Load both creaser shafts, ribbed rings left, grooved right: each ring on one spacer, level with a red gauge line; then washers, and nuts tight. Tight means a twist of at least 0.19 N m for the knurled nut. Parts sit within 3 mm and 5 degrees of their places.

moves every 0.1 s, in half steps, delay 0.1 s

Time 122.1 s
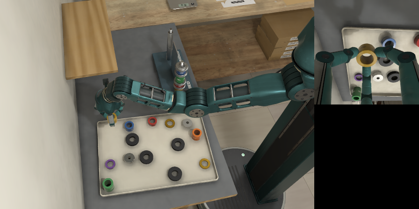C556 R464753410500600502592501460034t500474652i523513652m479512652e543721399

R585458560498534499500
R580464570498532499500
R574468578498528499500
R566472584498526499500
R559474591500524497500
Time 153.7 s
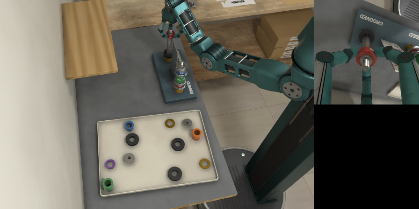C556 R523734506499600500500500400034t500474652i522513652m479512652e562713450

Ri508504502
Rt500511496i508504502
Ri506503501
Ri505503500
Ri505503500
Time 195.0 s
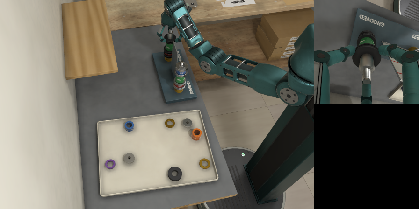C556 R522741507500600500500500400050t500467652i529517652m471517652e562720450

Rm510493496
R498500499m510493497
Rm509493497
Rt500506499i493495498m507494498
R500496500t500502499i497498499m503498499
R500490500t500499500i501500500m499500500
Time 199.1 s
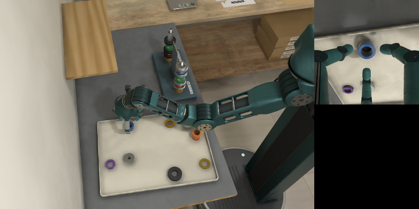C556 R477771409500600500587500450056t500464652i531518652m469518652e552741398

R502530501t500504499i494497498m506497498
R501516498t500502500i498499500m501499500
Rt500502500i497498500m502499500
Rt500505499i494497499m506497499
R500500500t500501500i499499500m501499500
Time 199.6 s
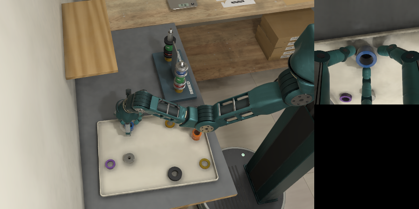C556 R477776409500600500587500450048t500467652i527516652m472516652e553743397

Rt500501501i499500501m500500501
Rt500505501i496498501m503498501
Rt500511501i492495501m509495501
Rt500503499i495497499m505497499
Rt500505497i492495496m508496496
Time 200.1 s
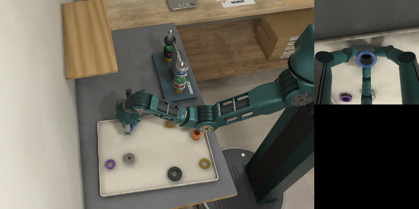C556 R477776409500600500587500450036t500474653i522513653m477513653e553743397

Rt500507496i489494494m511494494
Rm510494495
R500488500
R500476500m509495496
R500458500
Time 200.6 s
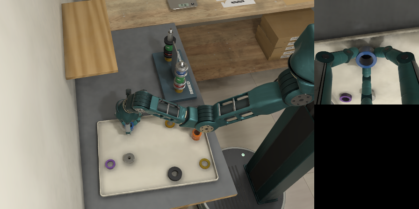C556 R477774409500600500587500450034t500474652i521512652m478513652e553742397

R500448500i491494496
R500450500
R500462500
R500478500
hold
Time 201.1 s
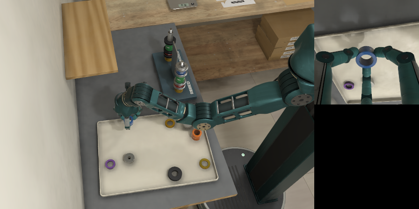C556 R477763409500600500587500450034t500474652i521512652m478513652e550738398

R500498500
hold
hold
R500494500e500494500
R500484500e500484500
R500474500e500472500
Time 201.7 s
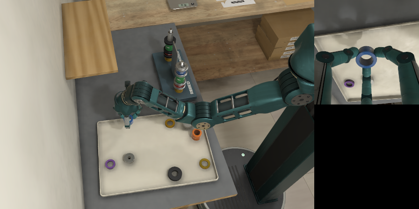C556 R477762409500600500587500450034t500474652i521512652m478513652e549738398

R500464500e500464500
R500456500e498458499
R500446500e496454499
R500450500e497456500
R503458500e500460500
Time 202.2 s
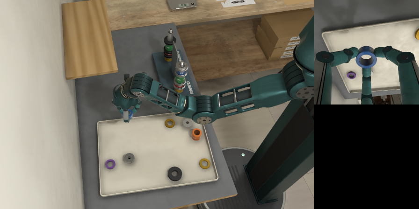C556 R477749409500600500587500450034t500474652i521512652m478513652e549725398

R503462500e501460498
R500460500e500458500
R500458500e498456499
R500456500i491493496m509494497e498456499
R500458500i491493496m509494497e500458500
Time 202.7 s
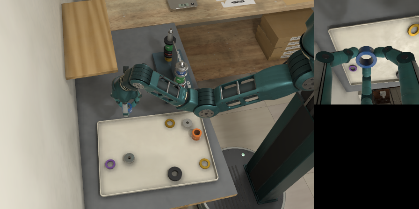C556 R477738409500600500587500450034t500474652i521512652m478513652e549714398

R500458500i491493495m509494496e500458500
R500458500i491493496m509493496e500458500
R500460500i491493496m509493496e500458500
R500456500i491493496m509493496e500456500
R500456500i491493496m509493496e500456500
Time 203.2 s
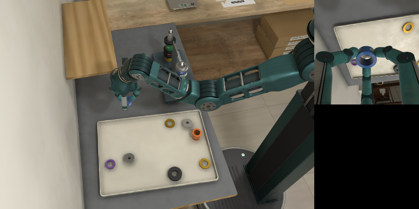C556 R477727409500600500587500450034t500474652i521512652m478513652e549703398

R500456500i491493496m509493496e500458500
R500460500i491493496m509493496e500460500
R500460500i491493496m509493496e500460500
R500460500i491493496m509493496e500460500
R501460498i491493496m509493496e500460500
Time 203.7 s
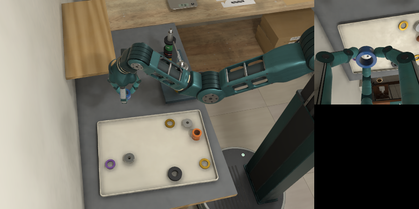C556 R477716409500600500587500450034t500474652i521512652m478513652e549692398

R501464498i492493496m509493496e503462500
R500474500i492493496m509493496e506468499
R502488501i492493496m509493496
Ri492493496m509493496
Ri492493496m509493496
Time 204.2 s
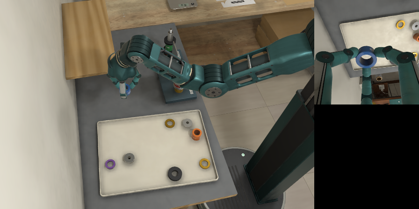C556 R477710409500600500587500450034t500474652i521512652m478513652e550686398

Ri492493496m508493496
Ri492493496m508493496
Ri492493496m508493496
R505500514500504500500i492492496m508493496
R515504537500512500500i492492496m508493496
R525508565500520500500i492492496m508493496
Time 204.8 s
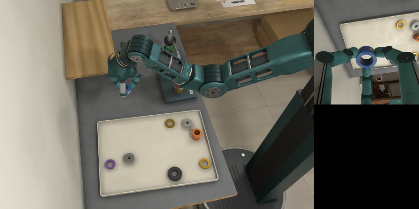C556 R478710411500600500586500448034t500474652i521512652m478513652e550686399

R535512588500526500500i492492496m508493496
R541512600500530500500i492492496m508493496
R543510604501532498500i492492496m508493496
R544510603501532498500i492492496m508493496
R543508601500532500500i492492496m508493496
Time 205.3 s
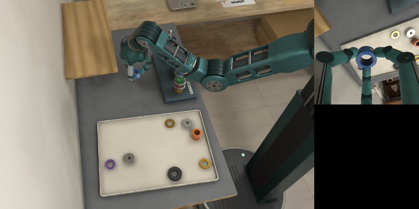C556 R488713436500600500569500428034t500474652i521512652m478513652e555690411

R542506603500532500500i492492496m508493496
R543506604500532500500i492492496m508493496
R544504603500532500500i492492496m508493496
R544504603501532498500i492492496m508493496
R547502602501532498500i492492496m508493496
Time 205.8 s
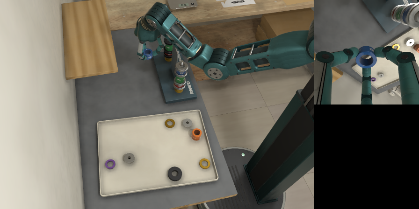C556 R498715461500600499547500412034t500474652i521512652m478513652e559690422

R548502601500532500500i492492496m508493496
R551502600502532501500i492492496m508493496
R551500600503530500500i492492496m508493496
R554500597503530500500i492492496m508493496
R556504594502528501500i492492496m508493496
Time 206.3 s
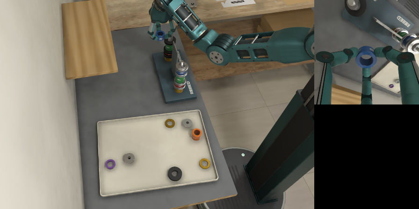C556 R513716491500600500517500401034t500474652i521512652m478513652e564684438

R553514579500524500500i492492496m508492496
R537528557501518498500i492492496m508492496
R521540532503510500500i492492496m508492496
R507548511i492492496m508492496
R500540500i492492496m508492496
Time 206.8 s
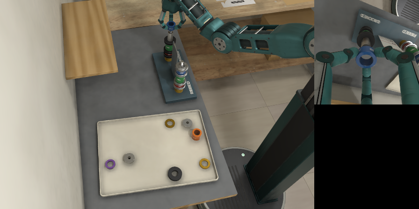C556 R523723507500600500500500400034t500474652i521512652m478513652e568683444

R498518499500500500500i492492496m508492496
Ri492492496m508492496
Ri492492496m508492496
R501500498i492492496m508492496
Ri493492496m508492496
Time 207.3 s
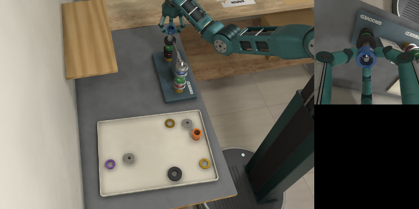C556 R523727507500600500500500400034t500474652i521512652m478513652e569684444

Ri493492496m508492496
Ri493492496m508492496
Ri493492496m508492496
Ri493492496m508492496
R499500502i493492496m507492496
R499504502i493492496m507492496
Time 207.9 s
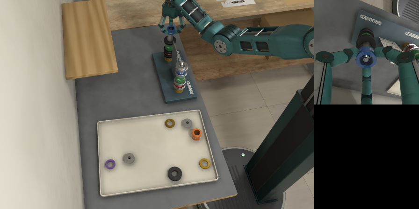C556 R523727507500600500500500400034t500474652i521512652m478513652e569684444

R500510500i493492496m507492496
R501524498i493492496m507492496
R501538498t500508497i493492496m507492496
R502544501i493492496m507492496
R502540501i493492496m507492496
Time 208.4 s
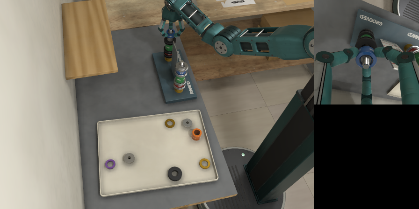C556 R523734507500600500500500400034t500474652i521512652m478513651e569685443

R500526500i493492496m508492496
Ri493492496m508492496
Ri493492496m508492496
Ri493492496m508492496
Rt500506498i495494498m506494498
R500496500t500502499i498498499m502498499
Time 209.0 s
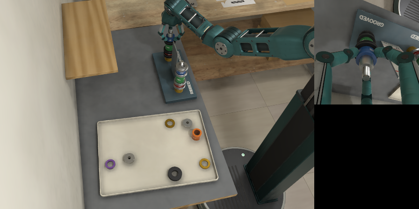C556 R523738507500600500500500400034t500474652i521512652m477513651e570686443

R500490500t500499500i501500500m499500500
R499466502t500499500m499501500
R498444503t500498500i501501500m499501500
R498432499t500498500i502501500m498501500
R494436488t500494500i506503500m495503500
